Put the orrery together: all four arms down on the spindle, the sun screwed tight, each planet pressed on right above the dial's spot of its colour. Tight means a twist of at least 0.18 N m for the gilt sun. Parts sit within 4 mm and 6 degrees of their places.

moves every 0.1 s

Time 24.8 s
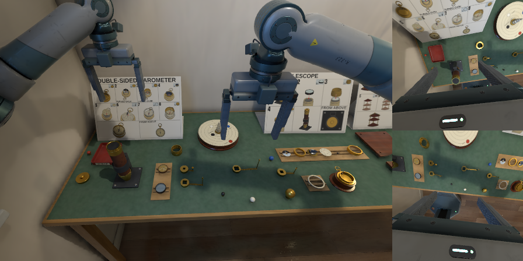C541 R539584340500600500600500500128e618543323 L441582385500600500600500500128e390550326 E499541

R500499499 L500499499
R505499504e505498497
R513499512e509491493
R525499524e520483485
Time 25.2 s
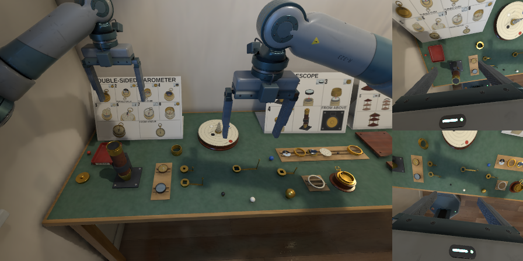C541 R540584341500600500600500500128e619542322 L441582385500600500600500500128e390550326 E499541

R536500535e524475480
R544499543e525479479
R548498546e520487483
R542498541
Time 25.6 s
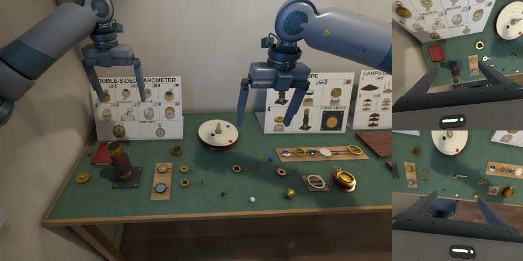C541 R552584353500600499600500500128e626535316 L441582385500600500600500500128e390550326 E499541

R533499532
R521499520
hold
hold
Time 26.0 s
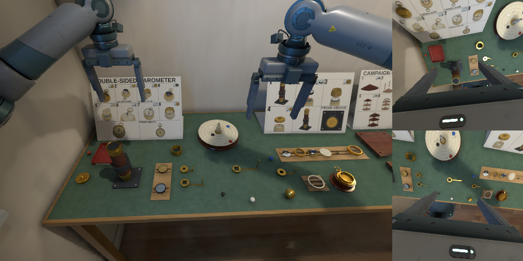C541 R561584362500600499600500500128e629536314 L441582385500600500600500500128e390550326 E499541

hold
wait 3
R499498498
hold
hold
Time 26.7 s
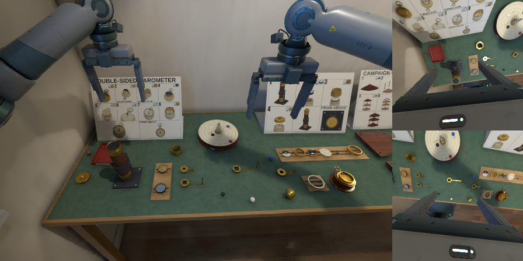C541 R561584362500600500600500500128e629536314 L441582385500600500600500500128e390550326 E499541

hold
hold
B501497500
B503489500
B506477500
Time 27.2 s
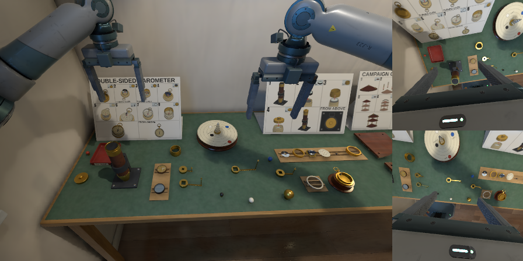C541 R562584362500600500600500500128e630536314 L441582385500600500600500500128e391550326 E499541

B509465500
B512455500
B514447500
B516442500
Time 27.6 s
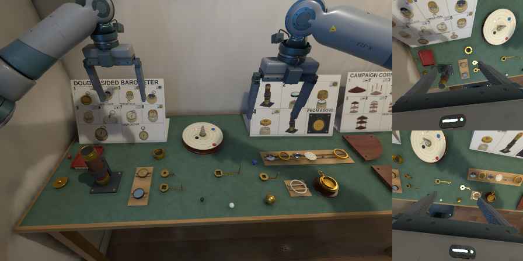C541 R562584362500600500600500500128e626536313 L441582385500600500600500500128e387550326 E499541

B516438500
B517436500
B517436500
B516439500
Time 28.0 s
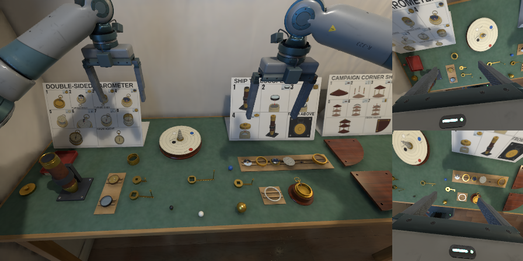C541 R561584362500600500600500500128e625536313 L441582385500600500600500500128e386550325 E499541

B514444500
B513452500
B511461500
B508470500
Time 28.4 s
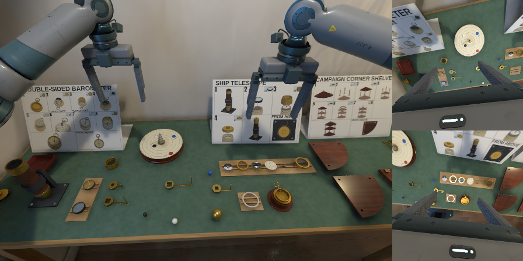C541 R561584362500600500600500500128e626536313 L440582385500600500600500500128e387550325 E499541

B505481500
hold
hold
R497498498
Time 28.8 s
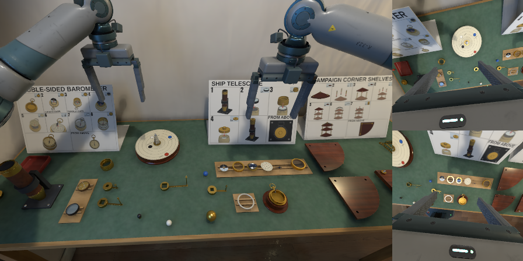C541 R561584362500600500600500500128e629535314 L441582385500600500600500500128e390550326 E499541

hold
hold
hold
hold
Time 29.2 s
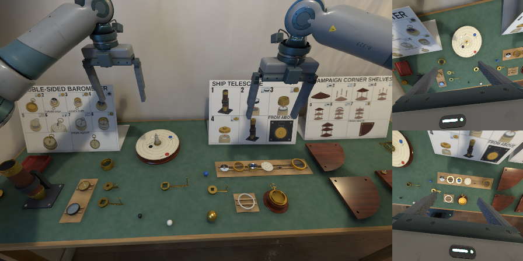C541 R561584362500600500600500500128e629536314 L441582385500600500600500500128e390550326 E499541

hold
L499499498
hold
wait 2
E508501
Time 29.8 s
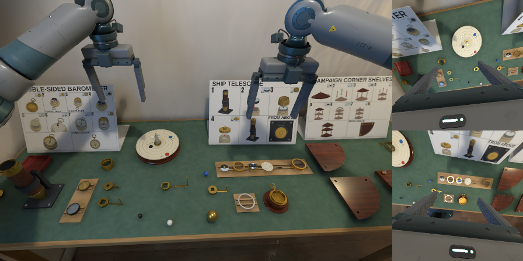C541 R561584362500600500600500500128e629536314 L441582385500600500600500500128e390550326 E499541

E526502
E543504
E543504
hold
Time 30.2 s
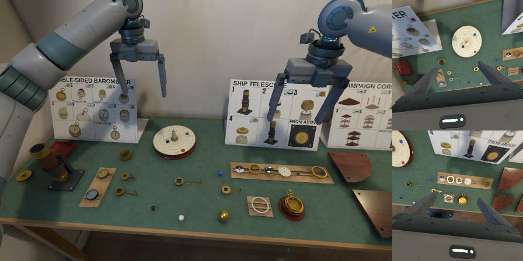C542 R579584353500600500599500487128e639535296 L462582392500600500599500486128e404549340 E507542

hold
hold
hold
hold
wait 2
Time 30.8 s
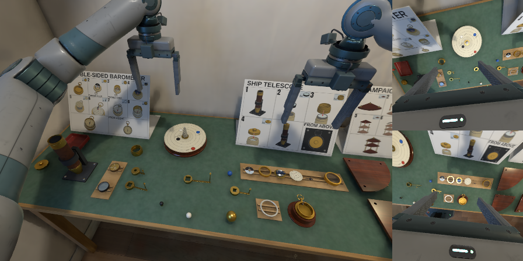C542 R584584349500600500598500482128e642535290 L470582393500600500598500482128e409549345 E510542

L504506492500505500460e498501499
L509515485500510500460e493499497
L515529473500518500460e487497495
L520539464500525500460e485493494
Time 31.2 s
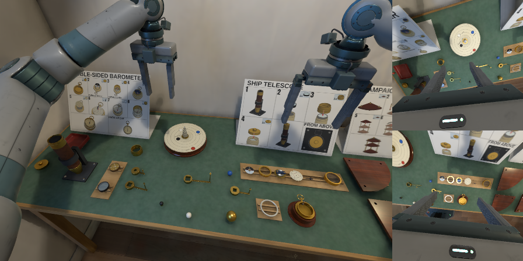C542 R584584349500600500598500482128e642535290 L473586390500600500596500473073e407549344 E510542

L524545457500529500473e486491494
L526548453499531500500e492502497
L526549452499531499500e499512500
L527550452499531499500
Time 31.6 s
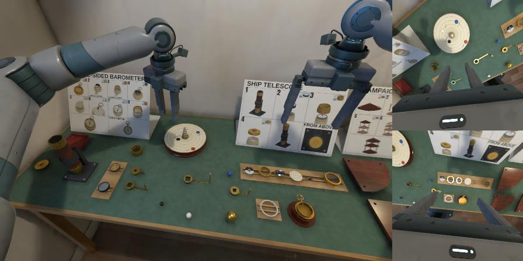C542 R584584349500600500598500482128e642535290 L480602376499600501582501443046e404549343 E510542

L527550453499532499500
L527550454499532499500
L526550455499531500500
L524550456500528500500
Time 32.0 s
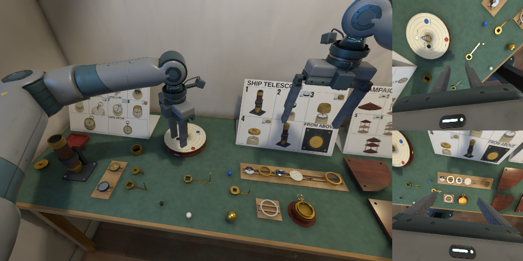C542 R584584349500600500598500482128e642535290 L489617362499600500558500418046e406557344 E510542

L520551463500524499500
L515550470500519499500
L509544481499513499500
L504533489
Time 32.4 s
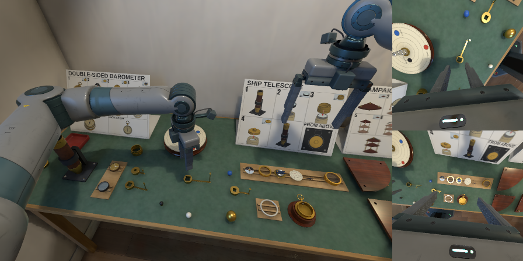C542 R584584349500600500598500482128e642535290 L494633352500600500537500407046e410567344 E510542

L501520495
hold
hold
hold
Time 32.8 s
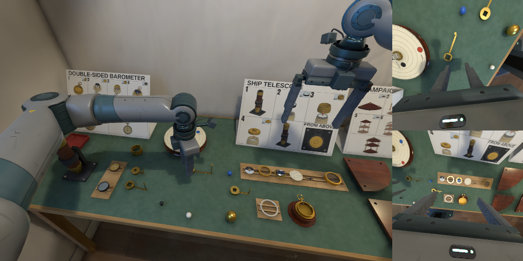C542 R584584349500600500598500482128e642535290 L495639351500600500535500406046e410570344 E510542

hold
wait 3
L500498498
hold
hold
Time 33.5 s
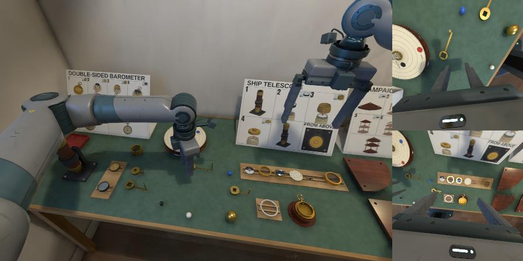C542 R584584349500600500598500482128e642535290 L495638351500600500535500406046e410570344 E510542

L499499499
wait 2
L502497509501505500500
L505495520501512500500
L509495534500521500500e514490506
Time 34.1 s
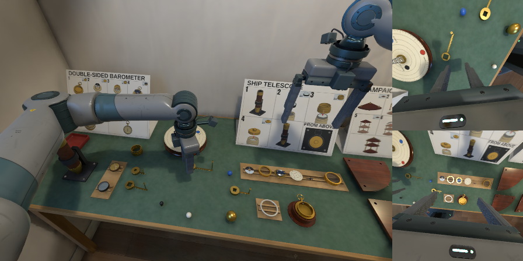C542 R584584349500600500598500482128e642535290 L496638354500600500528500404046e411569344 E510542

L511498542500525500500
L509504536500521500500
L505510523501514500500
L501510510
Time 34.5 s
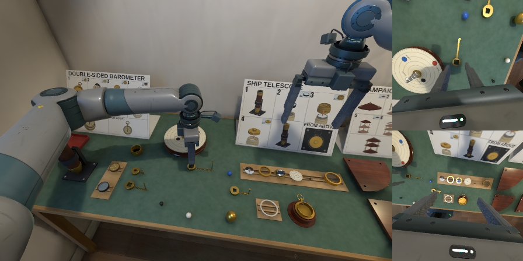C542 R584584349500600500598500482128e642535290 L498640365500600499506499400046e415568346 E510542

hold
hold
hold
hold
L499507500
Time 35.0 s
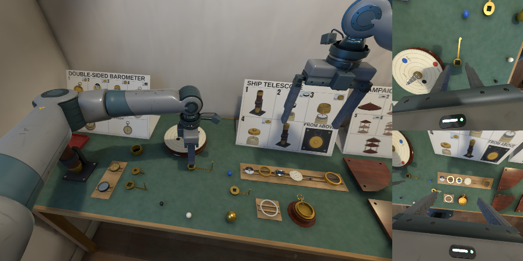C542 R584584349500600500598500482128e642535290 L498641365500600500505500400046e416569346 E510542

L498515500
L497527500
L497534501500501500500
L498533500
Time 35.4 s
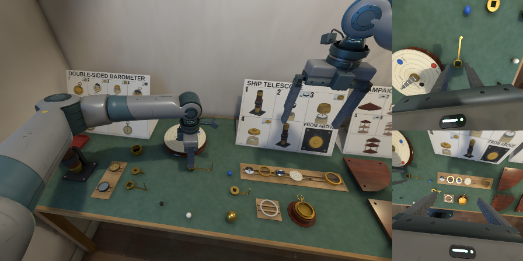C542 R584584349500600500598500482128e642535290 L498646366500600500505500400046e416573345 E510542

L499526500
L499517499
L500510499
L500506499
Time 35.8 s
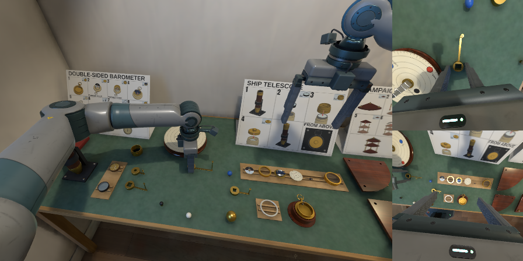C542 R584584349500600500598500482128e642535290 L498655366500600500504500400046e416577344 E510542

L500505499
hold
hold
hold
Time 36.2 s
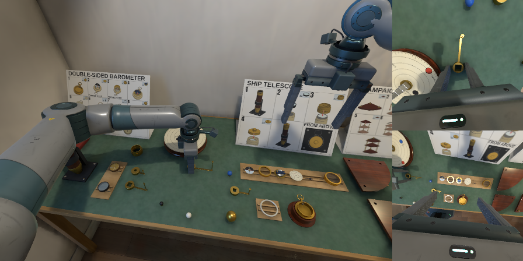C542 R584584349500600500598500482128e642535290 L498656366500600500504500400046e416578344 E510542

L499499499500500500460
L499499499500500500460
L499499499500500500465
hold
L500497499
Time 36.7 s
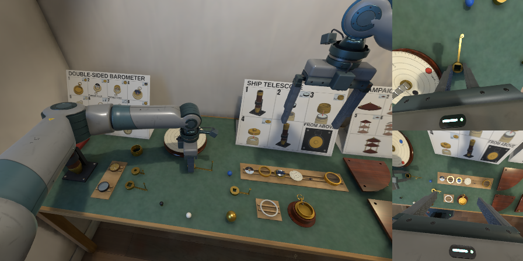C542 R584584349500600500598500482128e642535290 L498656366500600500504500400033e416578344 E510542

L500490499
L500479499
L499465499
L499456499e497475504
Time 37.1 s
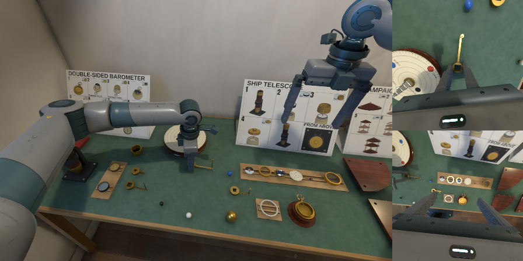C542 R584584349500600500598500482128e642535290 L498651366500600500504500400033e416575345 E510542

L499458499
L499467499
L500480499
hold
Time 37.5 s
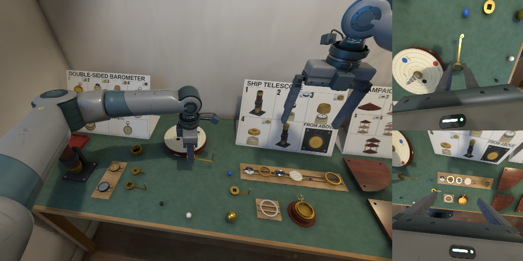C542 R584584349500600500598500482128e642535290 L498641366500600500504500400033e415569346 E510542

hold
hold
L499498499
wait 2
L498495509500506500500
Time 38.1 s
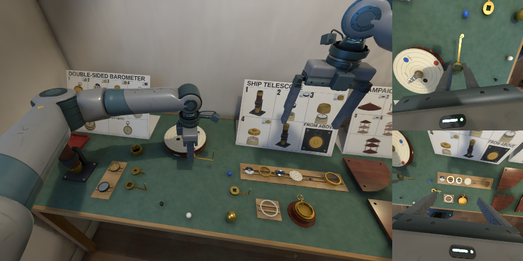C542 R584584349500600500598500482128e642535290 L498640366500600500504500400033e415568346 E510542

L496491520500513500500
L493484537500524500500
L490479550501532500500
L487474558501538500500
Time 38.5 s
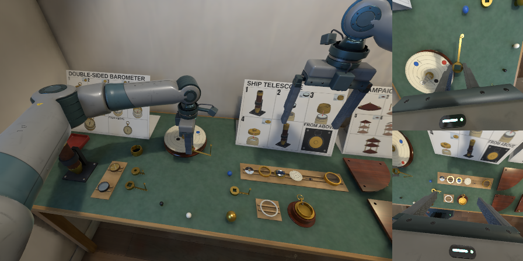C542 R584584349500600500598500482128e642535290 L496636375500600499483499401033e416565347 E510542

L486472561501541499500
L486474561501541500500
L487477559501539500500e523484506
L489486550501533500500e524487506
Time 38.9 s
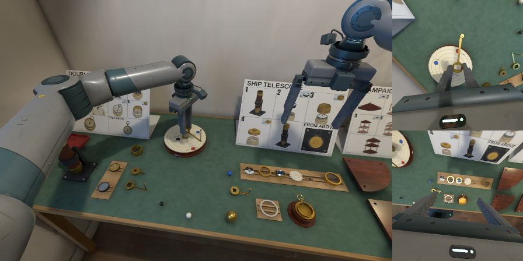C542 R584584349500600500598500482128e642535290 L492628395500600499442499418033e421560348 E510542

L492495538501526500500e521495504
L495504524502517500500e515501503
L497508512
L498510504
